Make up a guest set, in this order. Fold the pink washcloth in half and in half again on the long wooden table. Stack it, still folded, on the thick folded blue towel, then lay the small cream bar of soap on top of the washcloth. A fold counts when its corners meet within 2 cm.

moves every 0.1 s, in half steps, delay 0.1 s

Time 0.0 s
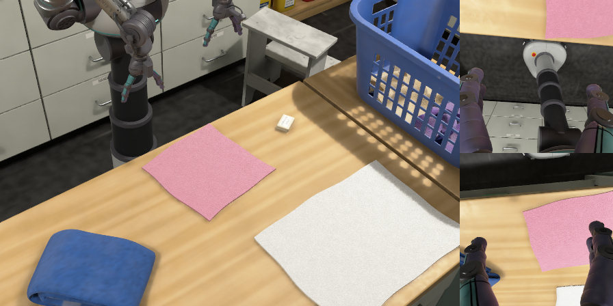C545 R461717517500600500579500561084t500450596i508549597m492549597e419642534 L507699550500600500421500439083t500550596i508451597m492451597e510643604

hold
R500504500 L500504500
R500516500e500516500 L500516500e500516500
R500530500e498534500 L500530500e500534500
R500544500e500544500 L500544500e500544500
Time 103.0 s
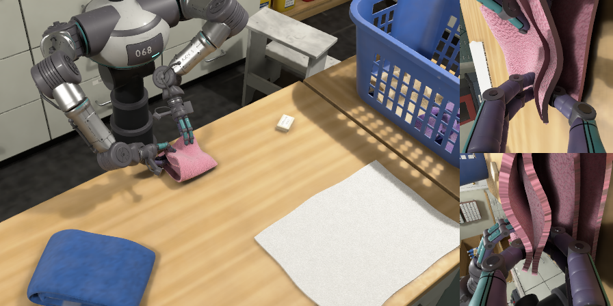C545 R477760508571545555464589473002t500494597i508507599m492506598e416700507 L487759519534561428474580555002t500509597i508495597m492497597e509698572

R500500500
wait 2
L498500500
L498504500
L500510500
R498500500 L500512500
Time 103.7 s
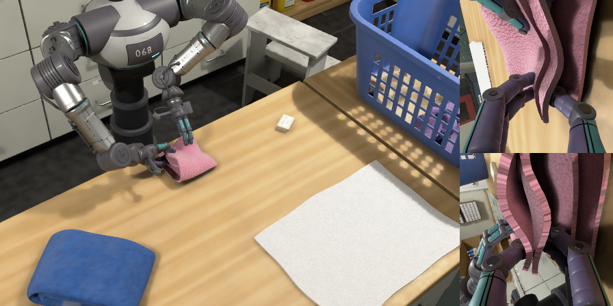C545 R477760508571545555464589473002t500494597i508507599m492506598e416700507 L487760519535561428474580555002t500509597i508495597m492497597e509699572

L500514500
R496500496 L500512500
R491502493
R487502489
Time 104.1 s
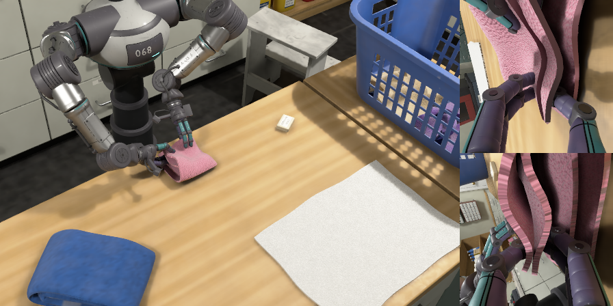C545 R476760508571545555464589473002t500494597i508507599m492506598e415700507 L487762519535560428474580554003t500510597i508495597m492497597e509700571

R485502490
R489500491
hold
hold
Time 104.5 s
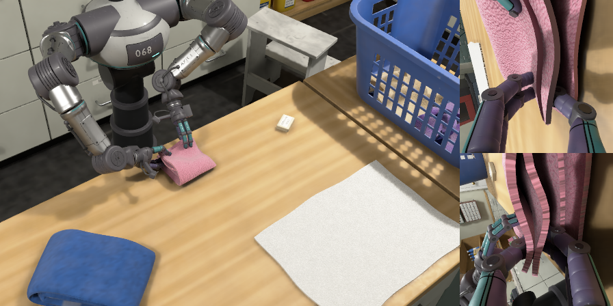C545 R474761507571545555464589473002t500493598i508507599m492506598e414701507 L487762519534560428474580554003t500510597i508494597m492497597e509700571

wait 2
Li500494499m500494499
Li500492501m500493501
Li500491501m500492501
R498500500 Li500490501m500490501
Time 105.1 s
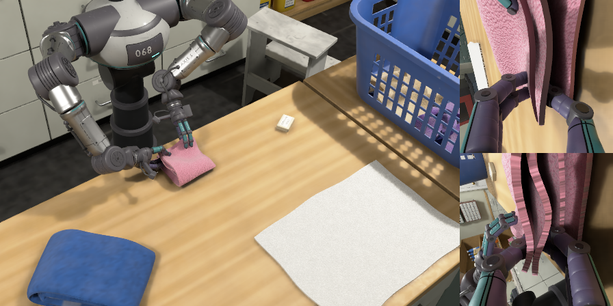C545 R474761506571545555464589473002t500493598i508507598m492506598e414701507 L487762519534560428474580554005t500502594i508485598m492487598e509700571

Li500491500m500491500
Li500492499m500491499
Li500492498m500491498
Lm500492498
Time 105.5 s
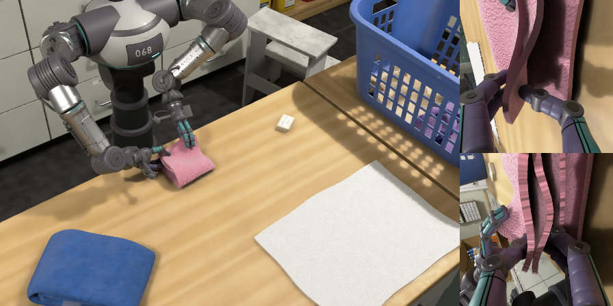C545 R474761506571545554464589473002t500494598i508507598m492506598e414701507 L487762519534561428474579555005t500490586i508472598m492474598e509700571

Li500496499m500495499
L500500500
hold
hold
R498502498
